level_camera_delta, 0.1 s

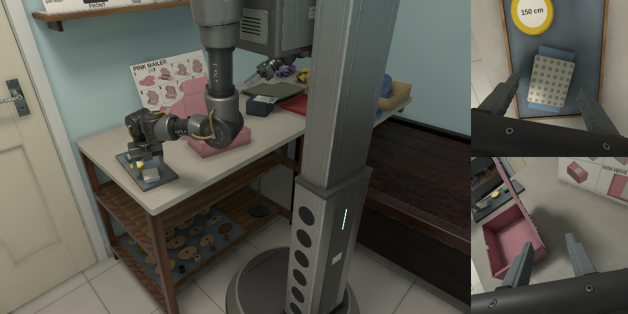R 42 469 1426, -83 53 -19, -16 9 98, 44. L -332 633 977, -6 99 16, 94 0 34, 80. Base. Camera 676, -2 52 86, 100 3 0

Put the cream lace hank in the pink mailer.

R500500500 L500514501500500500500 B500500500
